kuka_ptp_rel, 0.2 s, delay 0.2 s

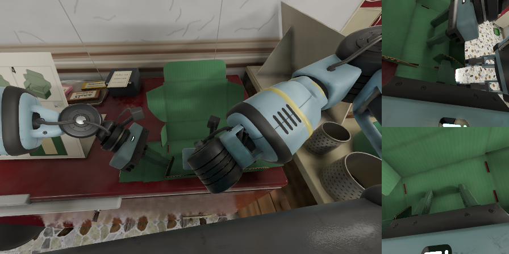R joints 129 20 -111 135 54 -89 124, 409 -73 18, 53 -4 -85, -8 -100 0, 63. L joints 136 41 -121 120 -42 33 129, 380 40 54, -24 -70 -67, -97 14 21, 0. Torso joints 353. Base. Head -8 52. Camera 205 -11 425, 61 -9 -79, -14 -99 0

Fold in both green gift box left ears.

R: GRIP(60.2)
L: PTP_REL {A1 -0.11, A2 -1.18, A3 -0.31, A4 0.17, A5 -0.34, A6 -1.30, A7 0.72}
